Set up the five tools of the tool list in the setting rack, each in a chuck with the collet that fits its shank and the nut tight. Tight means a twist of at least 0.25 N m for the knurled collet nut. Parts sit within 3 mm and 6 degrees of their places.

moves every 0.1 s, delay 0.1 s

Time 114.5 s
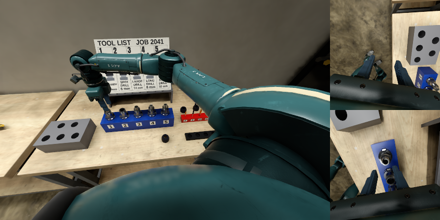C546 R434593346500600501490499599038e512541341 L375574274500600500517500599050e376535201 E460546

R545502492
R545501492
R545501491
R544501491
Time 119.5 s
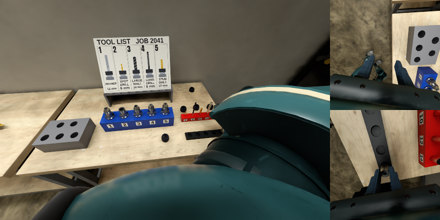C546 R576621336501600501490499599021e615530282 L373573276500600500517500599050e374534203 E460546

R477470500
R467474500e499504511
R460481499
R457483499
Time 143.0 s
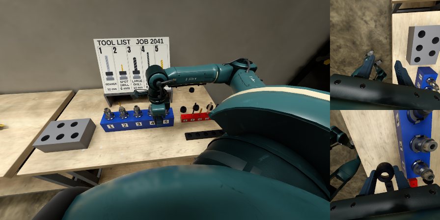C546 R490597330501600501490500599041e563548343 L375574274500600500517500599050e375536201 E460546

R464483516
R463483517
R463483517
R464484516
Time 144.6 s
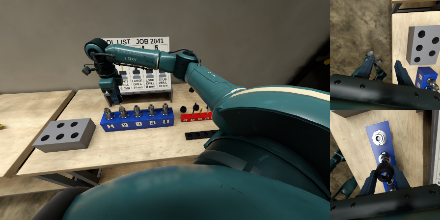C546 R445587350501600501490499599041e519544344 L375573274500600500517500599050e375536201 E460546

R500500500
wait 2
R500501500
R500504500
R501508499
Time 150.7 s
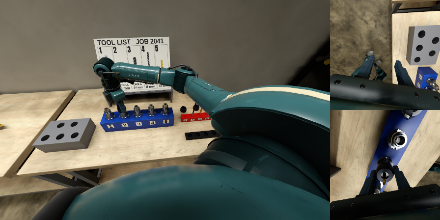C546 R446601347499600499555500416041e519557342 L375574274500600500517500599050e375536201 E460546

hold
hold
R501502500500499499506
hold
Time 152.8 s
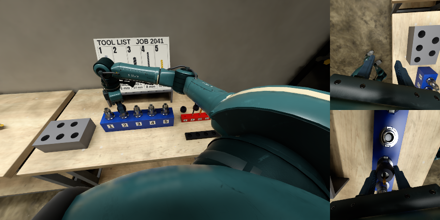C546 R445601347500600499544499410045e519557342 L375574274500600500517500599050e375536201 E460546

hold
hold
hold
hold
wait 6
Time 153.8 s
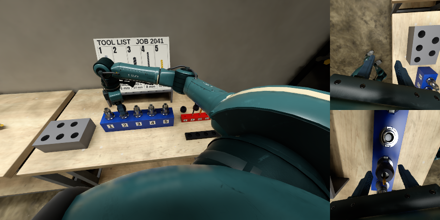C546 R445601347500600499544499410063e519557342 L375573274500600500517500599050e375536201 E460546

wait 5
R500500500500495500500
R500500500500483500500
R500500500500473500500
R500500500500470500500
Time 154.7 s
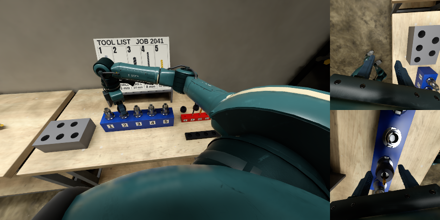C546 R446601347500600499563499422063e519556342 L375573274500600500517500599050e375536201 E460546

R500500501500469500500
R500500501500469500500
R500500500500469500500
R500500499500469500500
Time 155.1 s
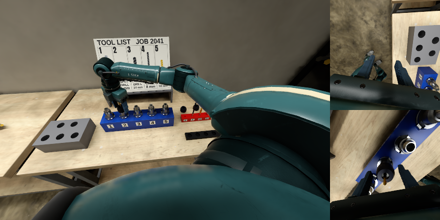C546 R446601348500600499591499459063e519555342 L375573274500600500517500599050e375536201 E460546

R500500499500469500500
R500500500500469500500
R500500500500469500500
R500500500500469500500
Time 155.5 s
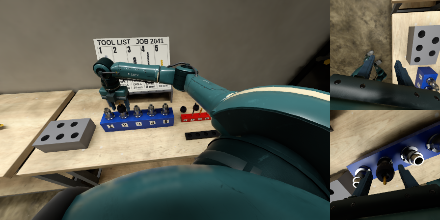C546 R446602348501600499600499504063e519554342 L375573274500600500517500599050e375536201 E460546

R500500500500469500500
R500500500500469500500
R499500500500469500500
R499500500500470500500
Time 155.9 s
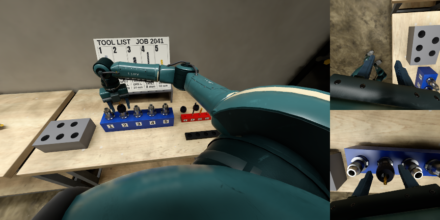C546 R446601349501600500587499549063e519553343 L375573274500600500517500599050e375536201 E460546

R500500500500469500500
R501500500500469500500
R500500500500469500500
R500500501500469500500
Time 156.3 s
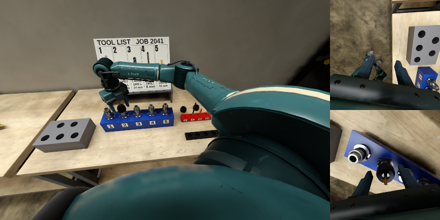C546 R445602350501600500556499583063e519552343 L375573274500600500517500599050e375536201 E460546

R500500501500469500500
R500500500499470500500
R500500499499469500500
R500500499500469500500
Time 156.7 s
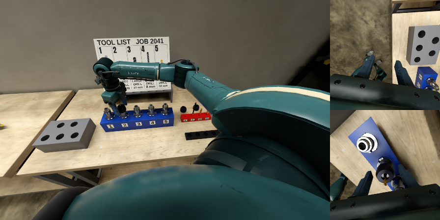C546 R445601350501600500520500598063e519551343 L375573274500600500517500599050e375536201 E460546

R500500500500469500500
R500500500500469500500
R500500500500469500500
R500499500500474500500
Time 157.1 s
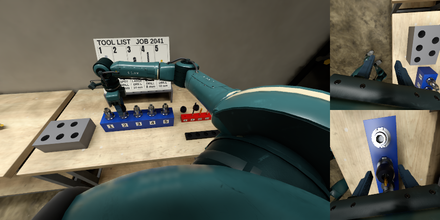C546 R444602350501600501473500596063e519550343 L375573274500600500517500599050e375536201 E460546

R500499501500486500500
hold
hold
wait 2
R500500499
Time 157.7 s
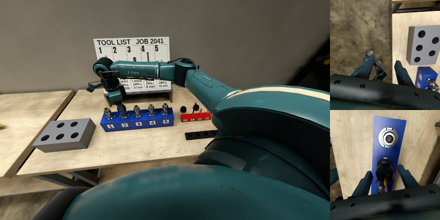C546 R444601350501600501456500590063e519550343 L375573274500600500517500599050e375536201 E460546

hold
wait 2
R500501500500500500496
hold
R500500500
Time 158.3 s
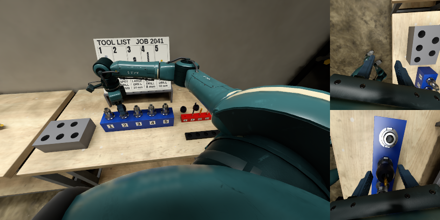C546 R444602349501600501456500590059e519550343 L375573274500600500517500599050e375536201 E460546

R500499500500500500496
hold
R500500500500500500496
hold
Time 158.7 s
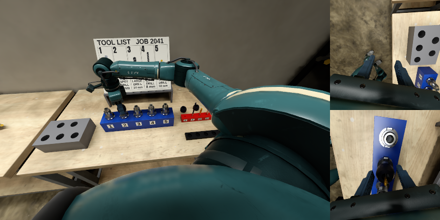C546 R444601349501600501456500590051e519550343 L375573274500600500517500599050e375536201 E460546

R500500500500500500496
hold
R500500500500500500496
hold
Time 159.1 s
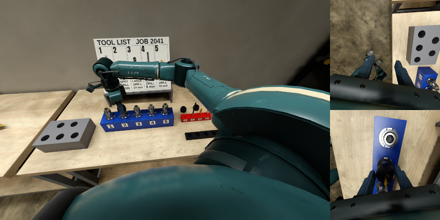C546 R444601349501600501456500590044e519550343 L375573274500600500517500599050e375536201 E460546

R500500500500500500496
hold
R500500500500500500496
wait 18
R500500500500502500500
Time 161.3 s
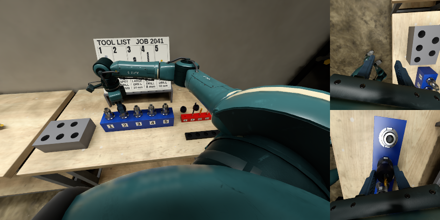C546 R444601350501600501456500590041e519550343 L375573274500600500517500599050e375536201 E460546

R500500500500508500500
R500500500500513500500
R500500500500515500500
R500500500500516500500
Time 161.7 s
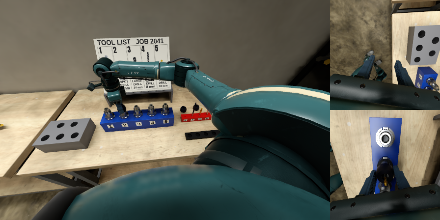C546 R444601350501600501468500595041e519550343 L375573274500600500517500599050e375536201 E460546

R500500500500516500500
R500500500500516500500
R500500500500515500500
R500500500500515500500
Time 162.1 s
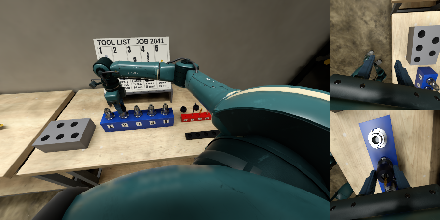C546 R444601350501600501495500600041e519550343 L375573274500600500517500599050e375536201 E460546

R500500500500515500500
R500500500500516500500
R500500500500516500500
R500500499500515500500
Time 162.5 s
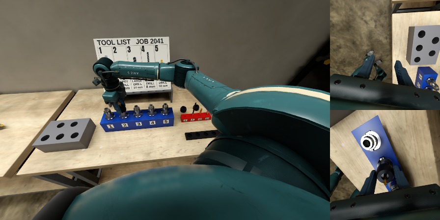C546 R445601350501600500518500598041e519551343 L375573274500600500517500599050e375536201 E460546

R500500499500515500500
R500500499500515500500
R500500500500516500500
R500500500500516500500
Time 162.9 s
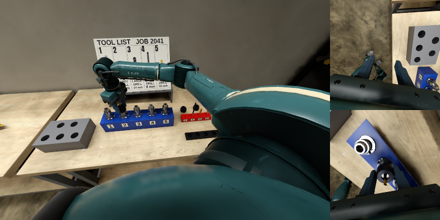C546 R445601350501600500540499592041e519551343 L375573274500600500517500599050e375536201 E460546

R500500500500515500500
R500500500500512500500
R500500499500507500500
hold
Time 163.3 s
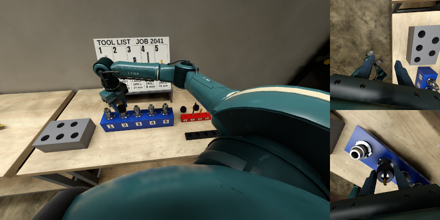C546 R445601350501600500556499583041e519552343 L375573274500600500517500599050e375536201 E460546

hold
R500500500500501500500
R500500500500512500500
R500500500500527500500
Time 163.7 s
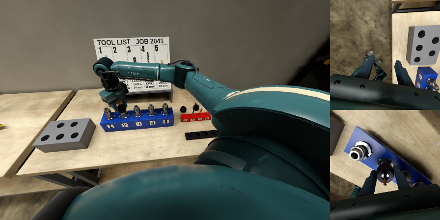C546 R445601350501600500562499579041e519552343 L375573274500600500517500599050e375536201 E460546

R500500500500535500500
R500500500500537500500
R500500500500537500500
R500500499500538500500
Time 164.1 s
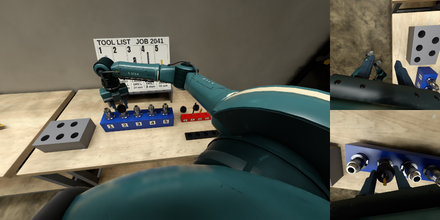C546 R446601349501600499591500542041e519553343 L375573274500600500517500599050e375536201 E460546

R500500499500538500500
R501500500500537500500
R501500500500537500500
R501500499500538500500
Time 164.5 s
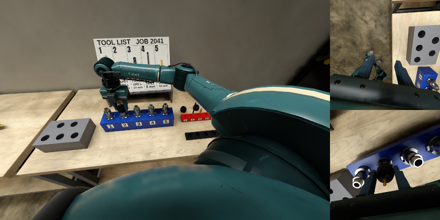C546 R446601348500600499598500481041e520554342 L375574274500600500517500599050e375536201 E460546

R500500500500538500500
R500500500500537500500
R500500500500537500500
R500500500500537500500
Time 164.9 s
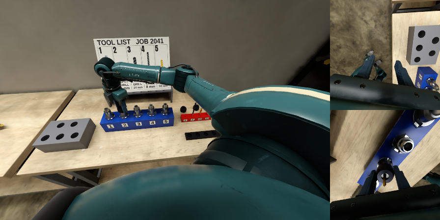C546 R446602348500600499578500437041e520555342 L375573274500600500517500599050e375536201 E460546

R500500500500537500500
R500500500500525500500
R500500500500510500500
hold
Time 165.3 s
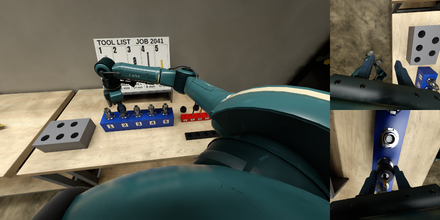C546 R446602347499600499545500410041e520557342 L375573274500600500517500599050e375536201 E460546

hold
R500500500500500500522
hold
hold
hold
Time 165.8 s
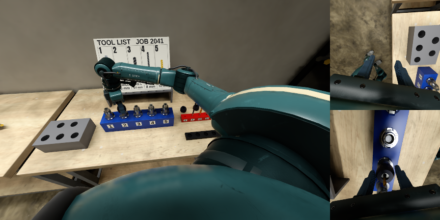C546 R446602347499600499544500410056e520557342 L375573274500600500517500599050e375536201 E460546

hold
hold
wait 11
R500500500500495500500
R500500500500483500500
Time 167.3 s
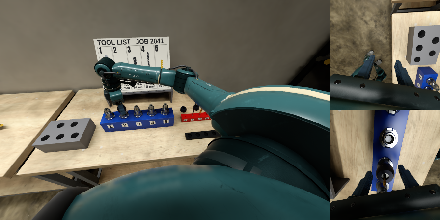C546 R446602347499600499545500411063e520557342 L375573274500600500517500599050e375536201 E460546

R500500500500473500500
R499500500500470500500
R499500500500469500500
R499500499500469500500
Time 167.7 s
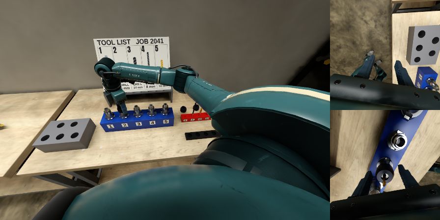C546 R446602348500600499575499434063e519555342 L375573274500600500517500599050e375536201 E460546

R500500499500469500500
R500500500500469500500
R500500500500469500500
R500500500500469500500
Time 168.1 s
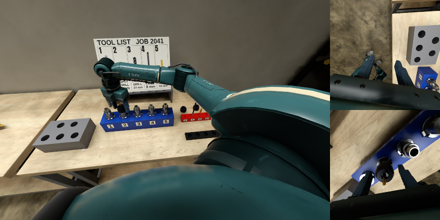C546 R446602348500600499597499476063e519554342 L375573274500600500517500599050e375536201 E460546

R500500500500470500500
R500499501500470500500
R500499501500469500500
R500500500500469500500
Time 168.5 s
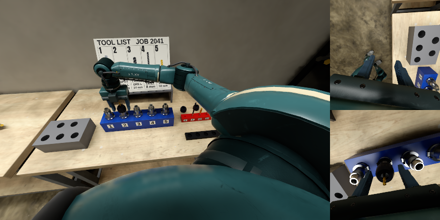C546 R446601349501600499598499521063e519553343 L375573274500600500517500599050e375536201 E460546

R500501499500469500500
R500500500500469500500
R500500500500469500500
R500500500500469500500
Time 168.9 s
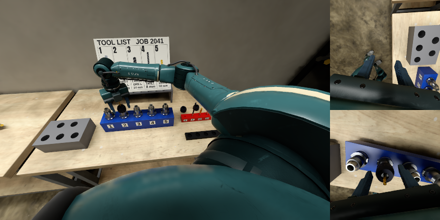C546 R446602349501600500578499563063e519552343 L375573274500600500517500599050e375536201 E460546

R500500500500469500500
R500500500500469500500
R500500500500469500500
R500500500499469500500
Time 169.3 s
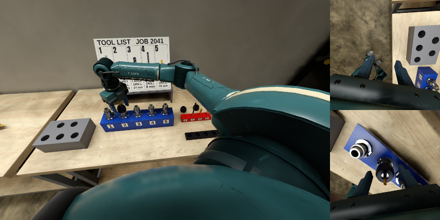C546 R445602350502600500546499589063e519551343 L375573274500600500517500599050e375536201 E460546

R500500500499470500500
R500500501500470500500
R500500500500469500500
R500500500500469500500
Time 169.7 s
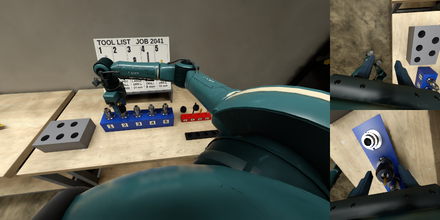C546 R445602350502600500496500600063e519550343 L375573274500600500517500599050e375536201 E460546

R500500500500469500500
R500499500500474500500
R500500500500486500500
hold
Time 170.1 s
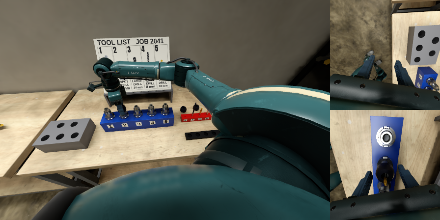C546 R444601350501600501457500590063e519550343 L375573274500600500517500599050e375536201 E460546

hold
R501500500500500500500
hold
hold
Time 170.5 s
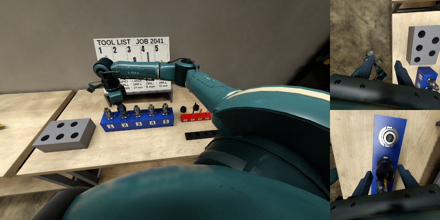C546 R444602350501600501456500590063e520550343 L375573274500600500517500599050e375536201 E460546

hold
R500500500500500500496
hold
R500500500500500500496
R500500500500500500496
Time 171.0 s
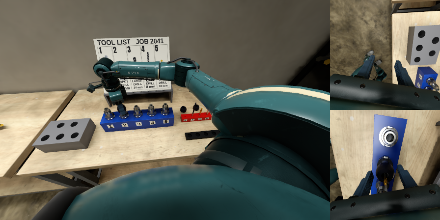C546 R444602350501600501456500590057e520550343 L375573274500600500517500599050e375536201 E460546

R500500500500500500496
R500500500500500500496
R500500500500500500496
R500500500500500500496
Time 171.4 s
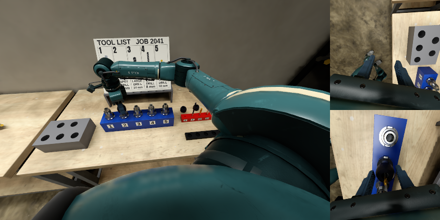C546 R444602350501600501456500590049e520550343 L375573274500600500517500599050e375536201 E460546

R500500500500500500496
R500500500500500500496
R500500500500500500496
R500500500500500500496
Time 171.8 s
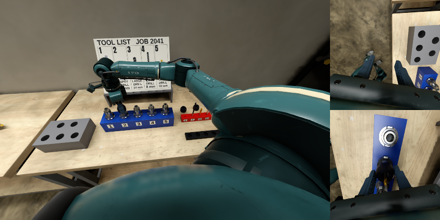C546 R444602350501600501456500590042e520550343 L375574274500600500517500599050e375536201 E460546

R500500500500500500496
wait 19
R500500499500506500500
R500500499500522500500
R500500499500535500500
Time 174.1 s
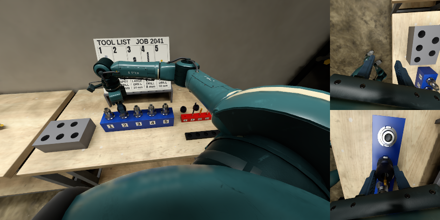C546 R444602350501600501469499595041e520550343 L375574274500600500517500599050e375536201 E460546

R500500499500539500500
R500500500500540500500
R500500500500540500500
R500500500500540500500
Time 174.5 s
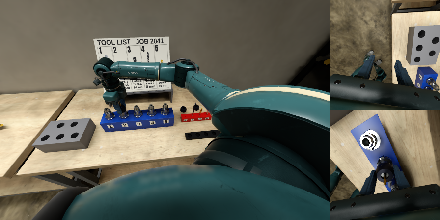C546 R445602350502600500527500596041e519551343 L375573274500600500517500599050e375536201 E460546

R500500500500540500500
R500500500500540500500
R500500500500540500500
R500500500500540500500
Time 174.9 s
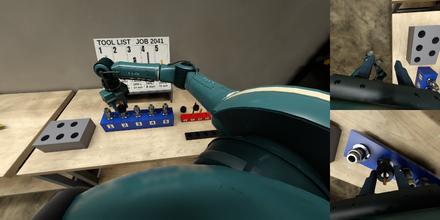C546 R446602349501600499577500564041e519552343 L375573274500600500517500599050e375536201 E460546

R500500500500540500500
R500500500500540500500
R500500500500540500500
R500500500500540500500
